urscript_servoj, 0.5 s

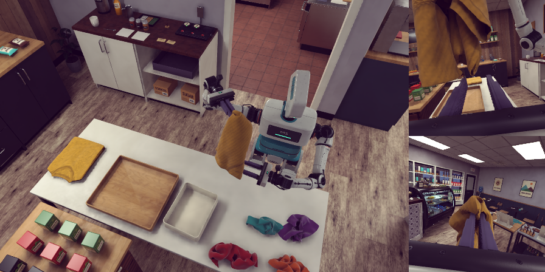R joints 135 54 -69 70 120 -65 -7, 493 -250 760, 71 70 -3, 70 -71 0, 9. L joints 67 6 -42 77 112 -52 -47, 510 -183 415, -5 -100 4, -100 5 0, 46. Torso joints 331. Base. Camera 1392 -43 1721, -59 -23 -77, -36 93 -1
servoj([2.3609, 0.9427, -1.1985, 1.2174, 2.0996, -1.1379, -0.1215]) # right
rq_move(237) # right
servoj([1.1754, 0.0969, -0.7304, 1.3436, 1.9622, -0.9040, -0.8167]) # left
rq_move(162) # left
set_torso([0.331])
set_base([0.000, 0.000, 0.0000])

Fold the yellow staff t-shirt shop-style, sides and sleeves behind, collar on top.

servoj([2.3593, 0.9434, -1.1960, 1.2157, 2.1031, -1.1372, -0.1256]) # right
rq_move(246) # right
servoj([1.2681, -0.0395, -0.7562, 1.2218, 1.9080, -0.8569, -0.7826]) # left
set_base([0.000, 0.000, -0.0002])
